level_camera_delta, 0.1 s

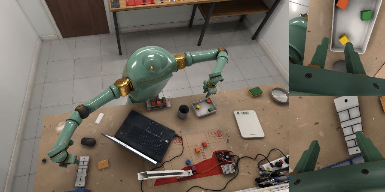R -444 1137 231, 0 100 0, 100 0 -7, 68. L 464 1125 718, 0 100 0, 21 0 -98, 31. Base. Camera 2036, 0 85 53, 100 0 0

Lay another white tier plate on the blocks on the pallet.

R500499500500500500500 L501500500 B498482535
